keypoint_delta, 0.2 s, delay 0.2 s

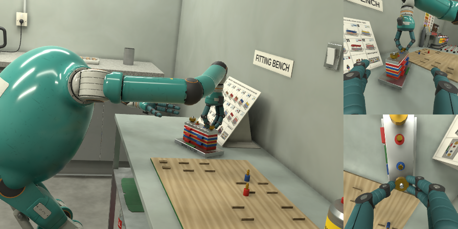R 217 455 1738, 0 100 0, 79 0 61, 21, tips 0 -19 145, 12 19 147, -12 19 146. L 32 454 1877, 84 9 -53, -54 0 -84, 126, tips 0 75 145, 12 -74 147, -12 -74 147. Base. Camera 583, 3 24 97, 99 -11 0

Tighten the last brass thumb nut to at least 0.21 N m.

R501500502506500531492500469t500510497i500493498m500493498 L500499500 B500500500
